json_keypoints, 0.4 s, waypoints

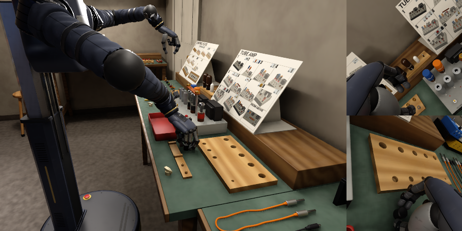R 496 -180 20, 0 0 -100, 87 -50 0, 24, tips 15 27 124, 24 65 125, 6 66 125, -10 40 66, -22 39 60. L 459 330 316, 0 0 -100, -100 0 0, 31, tips 15 -24 124, 24 -69 125, 6 -70 125, -10 -40 66, -21 -39 59. Base. Camera 402 -915 450, 5 92 -38, 100 -6 0
{"right": {"points": [496.1, -179.5, 139.9, 477.3, -168.8, 19.9, 515.3, -190.7, 20.0], "thumb": [15.1, 26.8, 124.1], "index": [23.5, 64.8, 125.5], "middle": [6.3, 66.4, 124.9], "ring": [-9.7, 40.2, 66.2], "little": [-21.6, 38.5, 59.8]}, "left": {"points": [459.3, 330.8, 436.2, 434.1, 330.2, 316.1, 484.8, 330.4, 316.2], "thumb": [14.8, -23.9, 124.4], "index": [23.9, -69.3, 125.2], "middle": [6.3, -69.7, 125.2], "ring": [-9.8, -39.9, 65.9], "little": [-21.4, -39.0, 59.3]}, "base": [0.0, 0.0, 0.000]}

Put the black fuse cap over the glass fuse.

{"right": {"points": [495.7, -179.4, 140.1, 482.6, -171.7, 20.1, 510.0, -187.4, 20.2], "thumb": [15.1, 32.5, 124.1], "index": [23.6, 55.7, 125.6], "middle": [6.3, 59.7, 124.9], "ring": [-9.6, 40.4, 65.6], "little": [-21.4, 38.5, 59.8]}, "left": {"points": [459.5, 330.4, 436.1, 434.3, 329.8, 316.1, 485.2, 330.0, 316.2], "thumb": [14.7, -24.1, 124.3], "middle": [6.0, -70.3, 125.0], "ring": [-9.8, -39.8, 65.8], "little": [-21.1, -39.0, 59.4]}}
